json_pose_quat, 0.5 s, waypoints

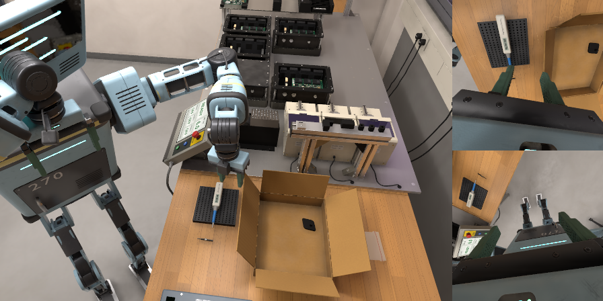R 298 22 1313, 0 0 -100, 0 -100 0, 110. L 404 394 1046, 6 7 -100, 88 46 9, 50. Camera 891 -11 1851, -54 43 -73, 62 79 0
{"right": {"position": [0.298, 0.022, 1.313], "rotation": [0.000, -1.000, 0.000, 0.000], "gripper": 0.110}, "left": {"position": [0.404, 0.394, 1.046], "rotation": [0.010, 0.518, 0.854, 0.045], "gripper": 0.050}}

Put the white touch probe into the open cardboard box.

{"left": {"position": [0.338, 0.392, 0.963], "rotation": [0.074, 0.404, 0.911, -0.026], "gripper": 0.052}}
